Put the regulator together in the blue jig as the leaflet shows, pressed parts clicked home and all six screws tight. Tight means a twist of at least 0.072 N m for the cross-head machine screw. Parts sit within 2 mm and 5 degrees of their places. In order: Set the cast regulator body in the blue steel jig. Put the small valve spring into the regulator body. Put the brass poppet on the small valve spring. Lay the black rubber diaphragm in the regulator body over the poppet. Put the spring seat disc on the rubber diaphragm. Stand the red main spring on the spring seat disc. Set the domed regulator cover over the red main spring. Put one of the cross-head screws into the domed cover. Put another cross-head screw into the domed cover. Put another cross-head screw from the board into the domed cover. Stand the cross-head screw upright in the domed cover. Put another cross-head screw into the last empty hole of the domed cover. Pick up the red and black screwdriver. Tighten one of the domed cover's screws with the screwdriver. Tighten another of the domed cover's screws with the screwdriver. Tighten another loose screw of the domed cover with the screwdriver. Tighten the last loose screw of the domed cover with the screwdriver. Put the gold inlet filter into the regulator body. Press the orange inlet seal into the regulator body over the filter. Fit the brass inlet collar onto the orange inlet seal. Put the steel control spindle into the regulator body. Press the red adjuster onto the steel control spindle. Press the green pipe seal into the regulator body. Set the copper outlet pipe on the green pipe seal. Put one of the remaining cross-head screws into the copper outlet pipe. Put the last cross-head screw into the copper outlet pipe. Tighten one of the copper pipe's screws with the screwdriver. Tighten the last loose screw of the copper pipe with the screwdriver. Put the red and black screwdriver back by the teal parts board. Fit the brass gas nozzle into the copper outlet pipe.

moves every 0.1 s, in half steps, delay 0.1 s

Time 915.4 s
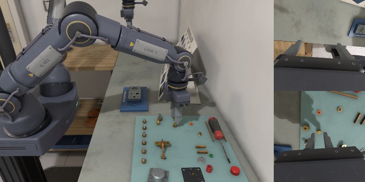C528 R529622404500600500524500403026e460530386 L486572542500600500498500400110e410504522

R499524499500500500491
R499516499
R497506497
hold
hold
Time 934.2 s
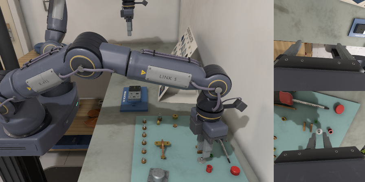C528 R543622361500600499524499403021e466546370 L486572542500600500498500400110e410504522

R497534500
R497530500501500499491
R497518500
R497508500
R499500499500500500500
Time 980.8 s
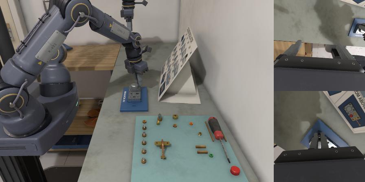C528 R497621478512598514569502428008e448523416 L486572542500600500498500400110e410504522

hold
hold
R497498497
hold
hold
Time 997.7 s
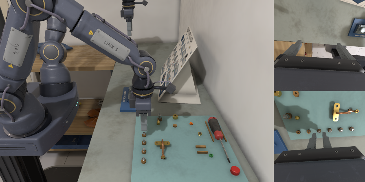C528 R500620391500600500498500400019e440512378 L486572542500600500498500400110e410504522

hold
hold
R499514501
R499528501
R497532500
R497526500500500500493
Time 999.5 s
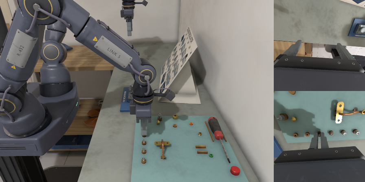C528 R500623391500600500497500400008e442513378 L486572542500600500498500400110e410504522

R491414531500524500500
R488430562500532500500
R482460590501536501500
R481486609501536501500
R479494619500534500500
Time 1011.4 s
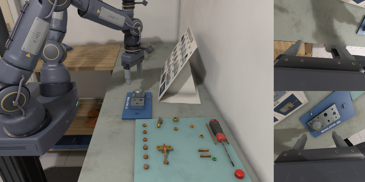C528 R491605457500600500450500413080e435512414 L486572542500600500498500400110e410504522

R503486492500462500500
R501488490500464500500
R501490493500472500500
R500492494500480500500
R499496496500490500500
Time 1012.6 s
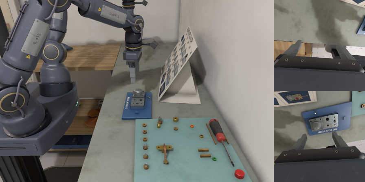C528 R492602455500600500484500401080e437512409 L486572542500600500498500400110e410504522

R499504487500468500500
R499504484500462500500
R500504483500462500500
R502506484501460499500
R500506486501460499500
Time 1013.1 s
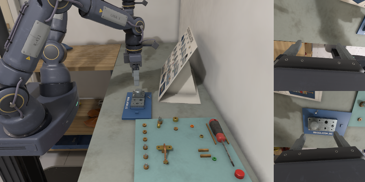C528 R493604452500600500514500401088e439512406 L486572542500600500498500400110e410504522

R499506484500462500500
R499506484500460500500
R500506483500460500500
R499506484500460500500
R499506484500462500500
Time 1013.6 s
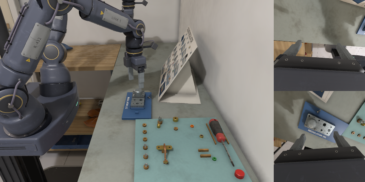C528 R493606449500600500548500412088e441512401 L486572542500600500498500400110e410504522

R499504484500462500500
R500504483500462500500
R500506483500460500500
R500506483500460500500
R499506484500460500500
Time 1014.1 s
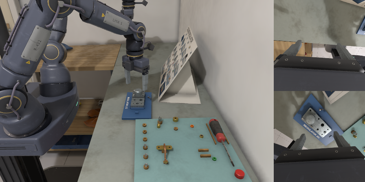C528 R494607445500600500575500434088e443513397 L486572542500600500498500400110e410504522

R499506484500462500500
R499506484500462500500
R500506486499462499500
R499506487500462500500
R499508487500460500500
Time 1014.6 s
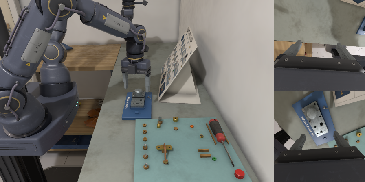C528 R494609442500600499593500463088e444514393 L486572542500600500498500400110e410504522

R499510487500460500500
R500520486501466499500
R499532484500472500500
R499540487500484500500
R499538496
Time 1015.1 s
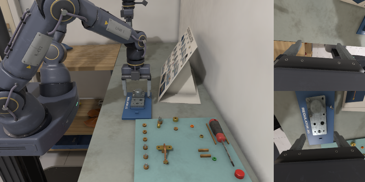C528 R494615439500600499600500493088e447516390 L486572542500600500498500400110e410504522

R499524499
hold
hold
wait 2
R499516501
R499534504500500500492
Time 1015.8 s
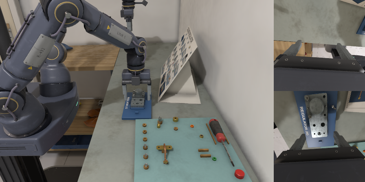C528 R494619439500600500600500493088e449518391 L486572542500600500498500400110e410504522

R499544504
R499536501501500499481
R499522499
R497510497
R499502499500500500500
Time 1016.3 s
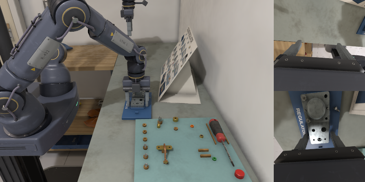C528 R494628439500600500600500494069e452521393 L486572542500600500498500400110e410504522

hold
hold
hold
R499498499500500500486
hold
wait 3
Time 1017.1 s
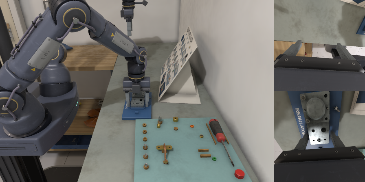C528 R494628439500600500600500494065e453522393 L486572542500600500498500400110e410504522

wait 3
R499498501
R497498506
R496498513
R493498521501498499500
R490498532
R487498544504496499500
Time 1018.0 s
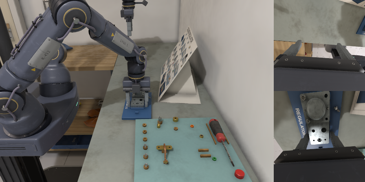C528 R494628439500600499600500493065e453522394 L486572542500600500498500400110e411504522

R485498551
R483498554506494500500
R480498554
R480498556507494501500
R478498549506492503500
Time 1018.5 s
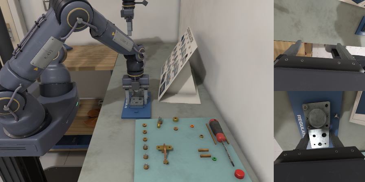C528 R493628446501600497600499494065e453522399 L486572541500600500498500400110e410504522

R478498544
R481498538
R483498531
R484498524
hold
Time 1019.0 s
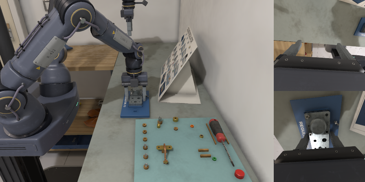C528 R492628452501600498600499496065e453523402 L486572542500600500498500400110e410504522

hold
hold
R497498500500500500500
hold
hold
hold
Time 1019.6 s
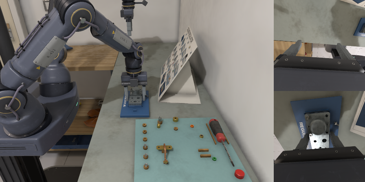C528 R492628452501600498600499497065e453523403 L486572542500600500498500400110e410504522

R499498499
hold
hold
hold
R499498499500500500519
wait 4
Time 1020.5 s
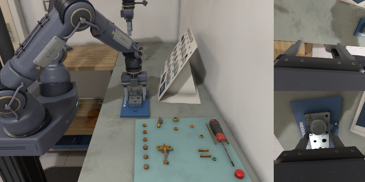C528 R492628452501600498600499497074e453523403 L486572542500600500498500400110e410504522

R497500497
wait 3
R493486504504498501500
R486468514506496503500
R487444524506496503500
R495424535504498501500
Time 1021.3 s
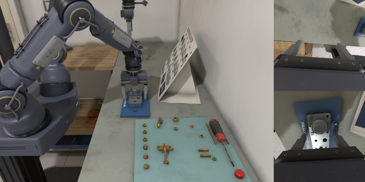C528 R491625453500600500600500498084e452522401 L486572542500600500498500400110e410504522

R505430540504498501500
R510454541
R510482527
R504494513
hold
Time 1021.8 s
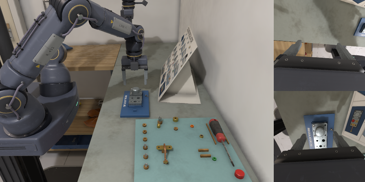C528 R492612463499600502600501499084e450521404 L486572542500600500498500400110e410504522

hold
hold
R499498499500502500500
R500498497500512500500
R504498496500528500500
R511498494500554500500
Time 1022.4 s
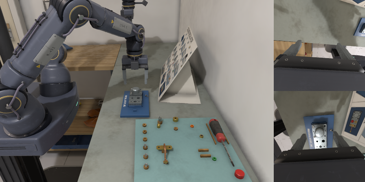C528 R492612463499600502600501496084e450521404 L486572542500600500498500400110e410504522

R516498493500576500460
R517498494499592501460
R517498494499596501460
R518500493499596501500
R518498493499598499460
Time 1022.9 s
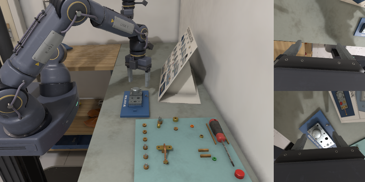C528 R496612462499600502577502436074e448521409 L486572542500600500498500400110e410504522

R518498493499598499461
R518498493500598500500
R516502493499596501500
R516504493499594501500
R514514494500584500500
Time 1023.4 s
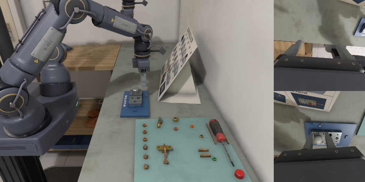C528 R502612461500600500492500400021e446521417 L486572542500600500498500400110e410504522

R514528494500570500500
R507538496500542500500
R501542496
R499526496
R497512497
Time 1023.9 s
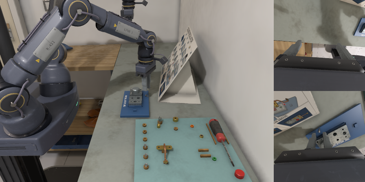C528 R505620460500600500452500412021e447525420 L486572542500600500498500400110e410504522

hold
hold
hold
R499500499500506500500
R500502497500514500500
R501506496500526500500
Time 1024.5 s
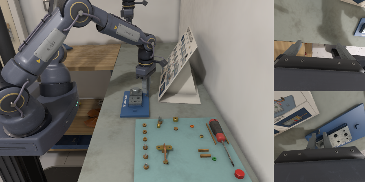C528 R505621460500600500451500413021e448525421 L486572542500600500498500400110e410504522

R503510497501534499503
R501514499501532499500
R500516497500522500500
R499518499500512500495
R499520499500504500488
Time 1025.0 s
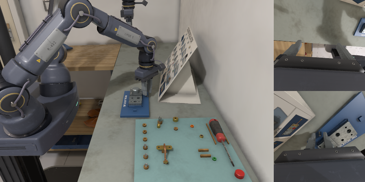C528 R505625460500600500432500427024e448527423 L486572542500600500498500400110e410504522

R497516497
R497510497500500500500
hold
hold
R499498499500500500495
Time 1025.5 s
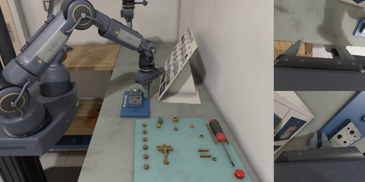C528 R505628460500600500430500428012e449528424 L486572542500600500498500400110e410504522

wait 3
R499498499500500500497
R499498499500500500497
R497498497501500499497
R497498497
hold
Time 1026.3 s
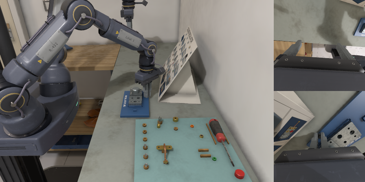C528 R505628460500600500430500428008e449528424 L486572542500600500498500400110e410504522

R499496499
R499480499
R499458499
R499420496
R499398487500494500500
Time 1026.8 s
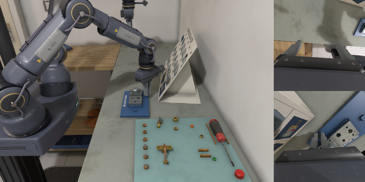C528 R506624460500600500430501428008e448526423 L486572542500600500498500400110e410504522

R502420456500464500500
R505462419499432501500
R508490394499412501500
R509498387500406500500
R509498387500404500500
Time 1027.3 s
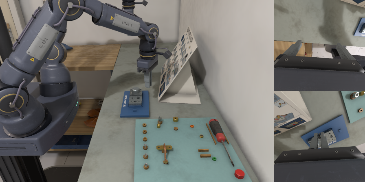C528 R507609446500600500464500407008e445518409 L486572542500600500498500400110e410504522

R508498386500402500500
R509498387500402500500
R509500387499404499500
R509500387499406499500
R508500388499404501500
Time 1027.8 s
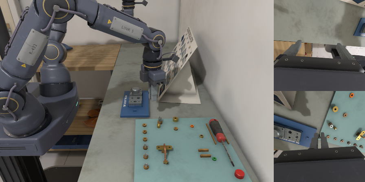C528 R510609415500600500554500416008e445515383 L486572542500600500498500400110e410504522

R506504393499406501500
R508516400500412500500
R505556436500444500500
R502592473
R499590496
